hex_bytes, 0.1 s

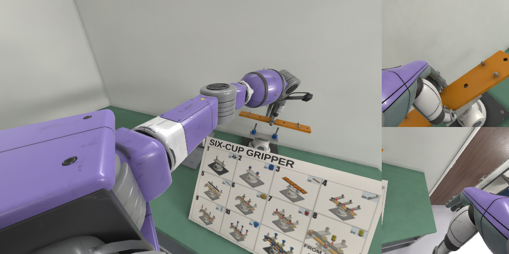R 401 41 -137, 0 100 0, 89 0 45, 96, tips 15 -12 123, 21 106 124, 4 106 125, -13 107 122. L 397 295 546, -1 100 3, -56 2 -83, 44, tips 15 -17 124, 21 -76 125, 5 -76 125, -12 -76 121. Base. Head 63 32. Camera 516, 0 52 85, 100 0 0

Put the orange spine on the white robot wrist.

800800800800800800000800800800800800800800800800800800800800800800800800800B268008008008008008008008008008008008008B7752846800800
